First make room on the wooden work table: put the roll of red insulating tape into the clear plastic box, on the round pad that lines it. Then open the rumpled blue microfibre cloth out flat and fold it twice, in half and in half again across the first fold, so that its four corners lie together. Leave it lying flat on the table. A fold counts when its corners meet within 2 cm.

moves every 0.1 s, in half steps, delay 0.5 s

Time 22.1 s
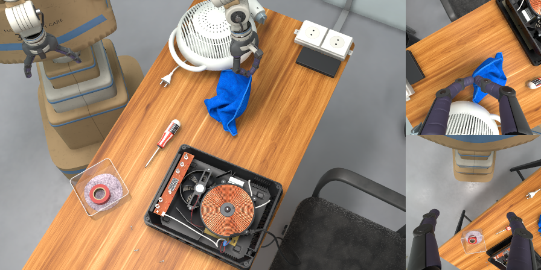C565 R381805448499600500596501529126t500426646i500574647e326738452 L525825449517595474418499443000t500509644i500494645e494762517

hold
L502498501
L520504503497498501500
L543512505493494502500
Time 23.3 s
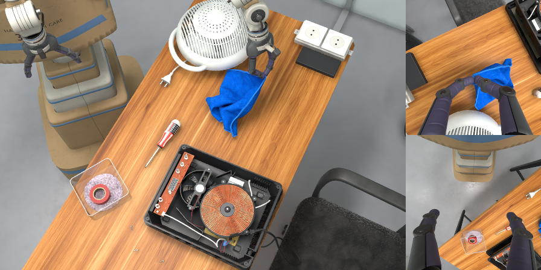C565 R381805448499600500596501529126t500426646i500574647e326738452 L540831450514594468421491439000t500509644i500494645e496768514

L560552511473488486500
L553552511473490486500
L544546508477490487500
L535538504481492489500
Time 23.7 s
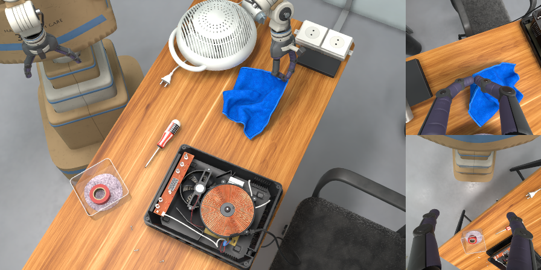C565 R381805448499600500596501529126t500426646i500574647e326738452 L557840451518589457426483435000t500509644i500494645e500778514

L528532504483494489500
L523526506485496488500
L521524506486496486500
L518524502487496489500
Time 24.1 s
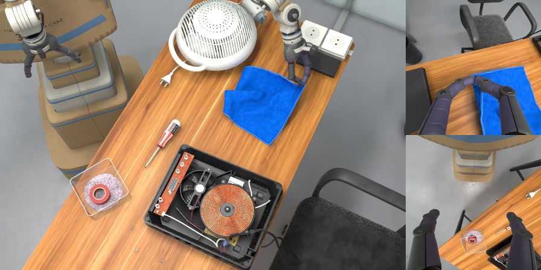C565 R381805448499600500596501529126t500426646i500574647e326738452 L571852453528578445430478432000t500509644i500494645e502789522

L508512501492498493500
L500502500495498496500
hold
hold
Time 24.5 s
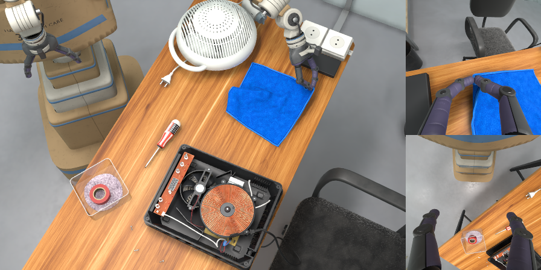C565 R381805448499600500596501529126t500426646i500574647e326738452 L578859454537570438431476432000t500509644i500494645e503795525

hold
hold
L493494502
hold
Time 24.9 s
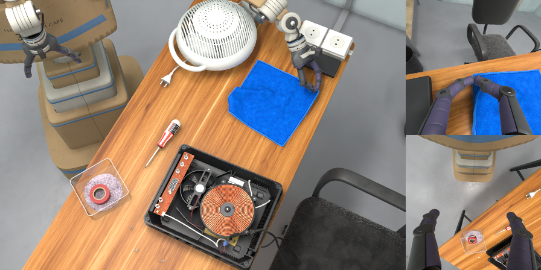C565 R381805448499600500596501529126t500426646i500574647e326738452 L580862454541565436431476432000t500509644i500494645e503797525

hold
L496494500
hold
hold
hold
